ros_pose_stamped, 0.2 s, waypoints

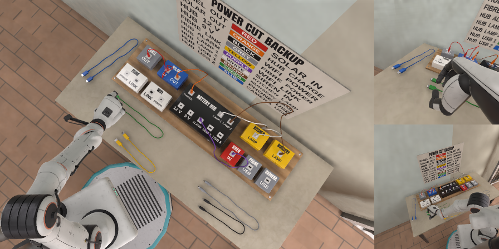R 341 488 47, -7 37 -93, 92 38 8, 10, tips 24 44 154, 25 89 157, 9 61 105, -14 57 93, -30 55 85. Base. Camera 529 49 1277, 7 13 -99, 86 -51 0
pose: {position: {x: 0.3406, y: 0.4879, z: 0.0474}, orientation: {x: -0.542, y: -0.819, z: -0.135, w: 0.133}}
gripper: {position: 0.0099}
thumb: {thumb_x: 0.0241, thumb_y: 0.0443, thumb_z: 0.1544}
index: {index_x: 0.0250, index_y: 0.0895, index_z: 0.1566}
middle: {middle_x: 0.0087, middle_y: 0.0614, middle_z: 0.1054}
ring: {ring_x: -0.0141, ring_y: 0.0568, ring_z: 0.0935}
little: {little_x: -0.0303, little_y: 0.0555, little_z: 0.0850}
base: {forward: 0.0000, left: 0.0000, turn_left: 0.000}

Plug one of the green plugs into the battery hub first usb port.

pose: {position: {x: 0.3356, y: 0.4902, z: 0.0435}, orientation: {x: -0.546, y: -0.816, z: -0.129, w: 0.139}}
gripper: {position: 0.0101}
thumb: {thumb_x: 0.0241, thumb_y: 0.0441, thumb_z: 0.1544}
index: {index_x: 0.0248, index_y: 0.0892, index_z: 0.1559}
middle: {middle_x: 0.0086, middle_y: 0.0618, middle_z: 0.1060}
ring: {ring_x: -0.0142, ring_y: 0.0568, ring_z: 0.0936}
little: {little_x: -0.0302, little_y: 0.0555, little_z: 0.0851}
